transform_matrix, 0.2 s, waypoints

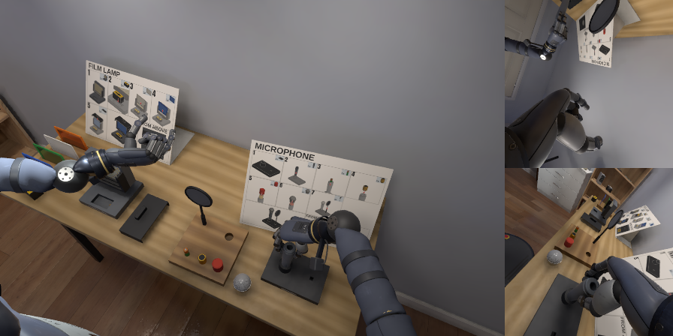R 517 -189 943, -5 -1 -100, 9 100 -1, 25, tips 16 25 124, 25 65 126, 7 66 125, -10 43 56, -22 42 51. L 559 200 1221, 95 0 31, -12 92 36, 39, tips 16 -10 124, 15 -84 125, 6 -43 74, -10 -40 66, -22 -40 59. Camera 136 -241 1776, 57 25 -78, 41 -91 1
right matrix: -0.995 0.090 -0.051 0.517 0.091 0.996 -0.010 -0.189 0.050 -0.015 -0.999 0.943; gripper: 0.025; thumb: 0.016 0.025 0.124; index: 0.025 0.065 0.126; middle: 0.007 0.066 0.125; ring: -0.010 0.043 0.056; little: -0.022 0.042 0.051
left matrix: 0.283 -0.118 0.952 0.559 0.382 0.924 0.001 0.200 -0.880 0.363 0.307 1.221; gripper: 0.039; thumb: 0.016 -0.010 0.124; index: 0.015 -0.084 0.125; middle: 0.006 -0.043 0.074; ring: -0.010 -0.040 0.066; little: -0.022 -0.040 0.059

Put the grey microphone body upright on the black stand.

right matrix: -0.876 0.480 -0.043 0.516 0.480 0.877 0.008 -0.190 0.042 -0.014 -0.999 0.942; gripper: 0.010; thumb: 0.022 0.069 0.102; index: 0.020 0.039 0.114; middle: 0.006 0.046 0.116; little: -0.022 0.042 0.050
left matrix: 0.283 -0.118 0.952 0.558 0.382 0.924 0.001 0.200 -0.880 0.363 0.307 1.221; little: -0.022 -0.040 0.060
